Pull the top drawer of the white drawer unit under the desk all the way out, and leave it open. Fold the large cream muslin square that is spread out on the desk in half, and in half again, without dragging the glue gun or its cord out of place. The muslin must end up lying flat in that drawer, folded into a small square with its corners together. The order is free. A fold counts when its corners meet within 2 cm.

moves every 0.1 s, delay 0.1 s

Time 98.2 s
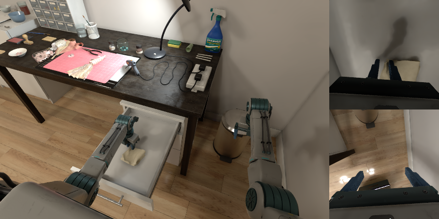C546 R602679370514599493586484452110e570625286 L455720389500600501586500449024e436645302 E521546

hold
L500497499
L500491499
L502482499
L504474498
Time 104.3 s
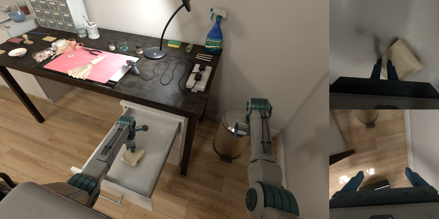C546 R602679370514599493586484452110e571625286 L458720384501600494521494403015e437646301 E521546

L501501495500500500495
L501501495
hold
hold
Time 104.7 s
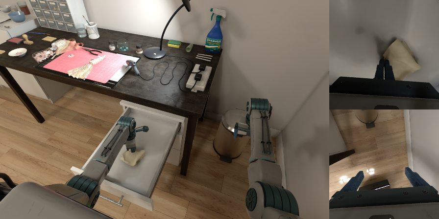C546 R602679370514599493586484452110e570625286 L459720383501600494521494402003e437646300 E521546

hold
hold
L500496498501500501500
L500492497502499501500
L500485497503499501500
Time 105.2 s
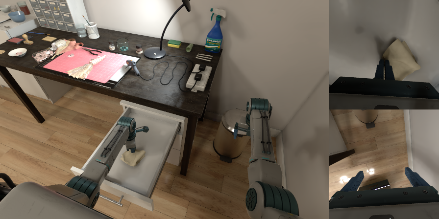C546 R602679370514599493586484452110e571625286 L459719382501600495521494402003e437646299 E521546

L500479497504499501500
L501472496504500501500
L501466497
L500463498
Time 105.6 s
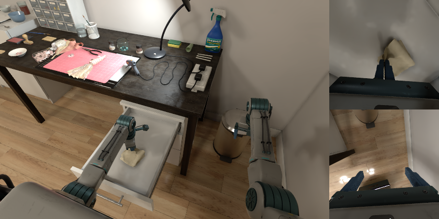C546 R602679370514599493586484452110e571625286 L459712381500600499522499402003e435648295 E521546

L499463502501500500500
L498468512503500501500
L496473522504500501500
L494478530505500501500
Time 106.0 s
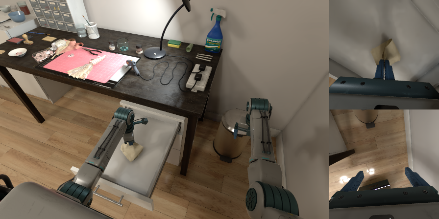C546 R602679370514599493586484452110e571625286 L459701382500600501522501402003e432647295 E521546

L493480533506500501500
L494483531506500501500
L495486524505500501500
L497492513503500501500
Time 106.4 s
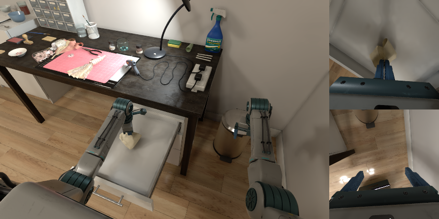C546 R602679370514599493586484452110e571625286 L456693395498600508522508403003e432644302 E521546

L499495506
hold
hold
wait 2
L502498498504500501500
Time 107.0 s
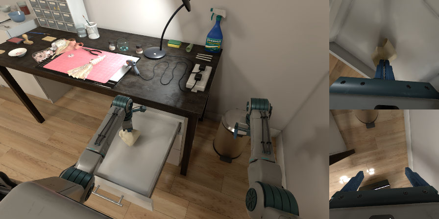C546 R602679370514599493586484452110e571625286 L456692397498599510522510403003e433643305 E521546

L503497497508500502500
L505496495514500503500
L505495495519500504500
L505495494521500505500
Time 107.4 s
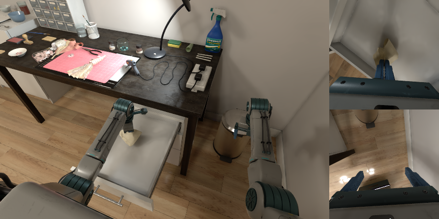C546 R602679370514599493586484452110e570625286 L457692397495598521521521405003e432645300 E521546

L505496494522500505500
L505497494523500505500
L503499494523500505500
L502500494523500505500
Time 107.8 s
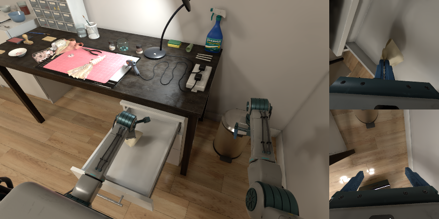C546 R602679370514599493586484452110e571625286 L458691395490590543519544412003e433650287 E521546

L501500495522500505500
L502500495518500504500
L502499496514500503500
L501499497508500502500
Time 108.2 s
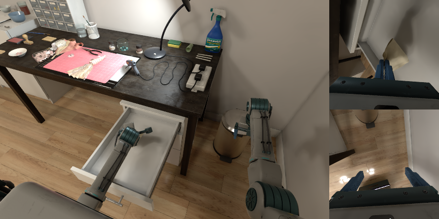C546 R602679370514599493586484452110e571625286 L459691394485575565516567427003e435654273 E521546

hold
hold
hold
hold
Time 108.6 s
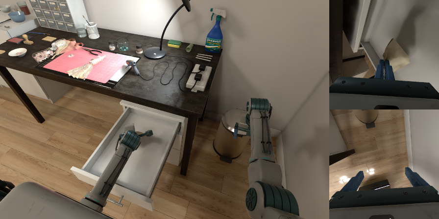C546 R602679370514599493586484452110e571625286 L459691393484570570515572432003e435654270 E521546

hold
hold
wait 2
L501501497
L501505493
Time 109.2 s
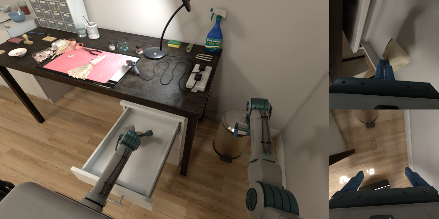C546 R602679370514599493586484452110e571625286 L459692393484570570515572432003e435654270 E521546

L503507485500501500500
L504508479499501499500
L505507473498500499500
L506506471497500499500
